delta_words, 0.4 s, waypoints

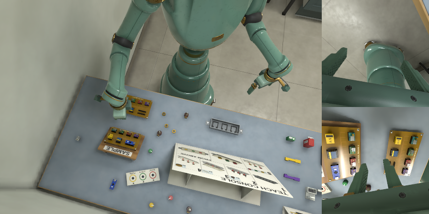R -166 944 328, 0 100 -1, -4 1 100, 32. L 504 1017 492, 0 100 0, -91 0 -41, 110. Base. Camera 1896, 0 94 35, 100 0 0

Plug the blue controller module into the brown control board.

R left 31 up 14 near 85 ccw 26 L right 0 B500500500
